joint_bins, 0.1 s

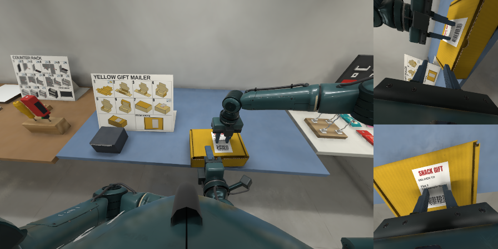R joints 94 33 -115 92 92 -67 57, 483 -158 91, 1 0 -100, 3 -100 0, 34. L joints 33 1 -91 108 -44 -105 -10, 376 -76 145, 96 2 -26, -26 -2 -96, 40. Torso joints 410. Base. Head 0 45. Camera 111 0 561, 71 0 -71, 0 -100 0

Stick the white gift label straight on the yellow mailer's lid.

130 132 128 137 126 127 133 79 128 128 128 128 128 128 128 92 128 128 128 128 128 128
